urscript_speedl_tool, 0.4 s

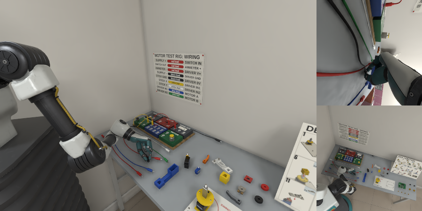R -94 565 615, 26 65 -71, 94 -1 34, 0, tips 15 35 124, 17 56 126, 6 45 65, -10 42 58, -21 40 53. Base. Camera 580, -3 41 91, 100 7 0

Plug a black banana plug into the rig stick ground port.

speedl(in_tool([-0.072, -0.004, -0.062, -0.36, -0.01, 0.40]), a=5)
rq_move(254)
set_thumb([0.000, 0.000, 0.000])
set_index([0.000, 0.000, 0.000])
set_middle([0.000, 0.000, 0.000])
set_ring([0.000, 0.000, 0.000])
set_little([0.000, 0.000, 0.000])
set_base([0.000, 0.000, 0.000])
